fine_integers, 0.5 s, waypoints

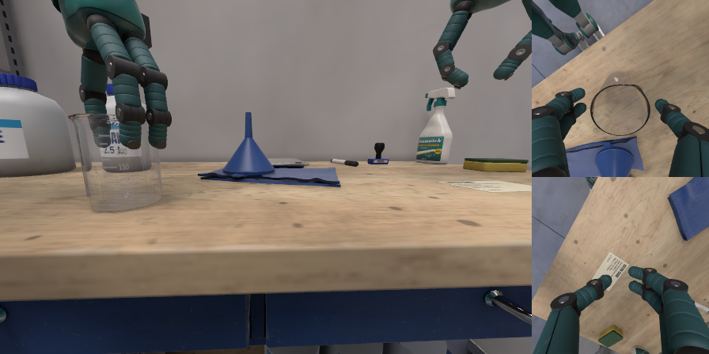R 455 -324 1072, 1 0 -100, 76 65 1, 23, tips 0 -21 146, 12 19 147, -12 19 147. L 395 151 980, 0 0 -100, 56 83 0, 97, tips 0 58 146, 12 -56 147, -12 -56 147. Camera 189 -3 967, 98 -4 -17, -4 -100 0
45477,-32409,107248,13088,28443,19,2270,0,-2058,14575,1152,1924,14677,-1152,1921,14688,39521,15077,98007,9281,29992,-18,9746,0,5816,14581,1152,-5640,14665,-1151,-5641,14690

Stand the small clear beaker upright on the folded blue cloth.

45449,-32401,107255,13086,28444,18,2260,0,-2064,14573,1151,1892,14667,-1151,1915,14681,39777,15059,96818,9285,29991,-18,9008,0,5459,14580,1152,-5535,14665,-1152,-5541,14689
